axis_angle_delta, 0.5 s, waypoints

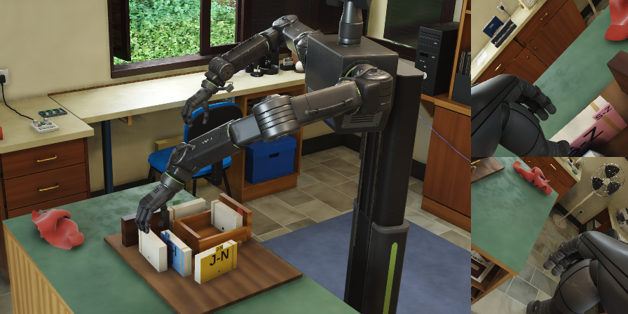R 409 -405 1079, 0 0 -100, 97 26 0, 42, tips 13 12 105, 17 66 106, 3 67 105, -10 67 102, -23 69 92. L 639 156 1002, 0 0 -100, -96 -27 0, 35, tips 13 -16 104, 18 -63 105, 3 -64 105, -10 -63 102, -23 -67 92. Base. Camera 823 1683 1835, -24 -89 -38, -97 25 3

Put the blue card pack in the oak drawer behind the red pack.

right position: 0.0 0.0 0.0; gripper: 4.2; thumb: -0.1 -0.1 0.0; index: 0.0 -0.1 0.0; middle: 0.0 0.0 0.1; ring: 0.0 0.0 0.0; little: -0.1 0.0 0.0
left position: 0.0 0.0 -4.0; rotation: -0.33 0.64 -0.70 0.3; gripper: 2.4; thumb: 0.0 -0.6 0.0; index: 0.0 0.6 0.0; middle: 0.0 0.5 0.0; ring: 0.0 0.7 0.0; little: 0.0 0.7 0.0
base: 0.0 0.1 0.0
